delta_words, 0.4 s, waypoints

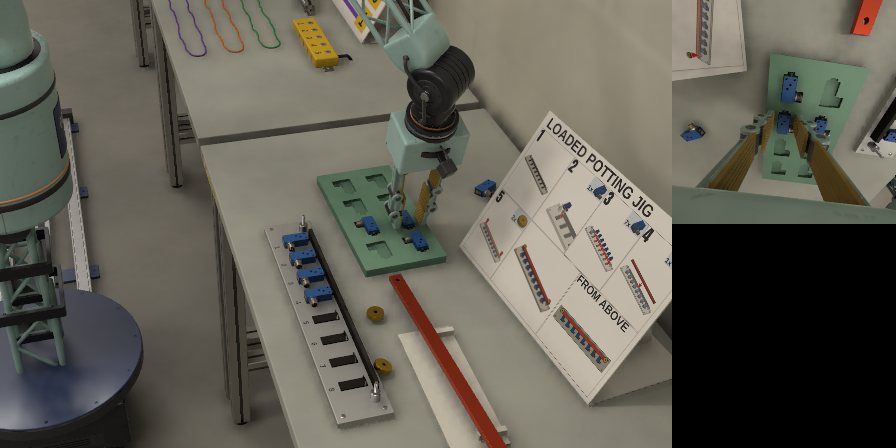R 161 1064 1444, -7 97 24, -95 1 -30, 39. Base. Camera 1957, 1 60 80, 100 -2 0

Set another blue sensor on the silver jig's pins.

R down 1 tipaway 0 close 30 B500500500
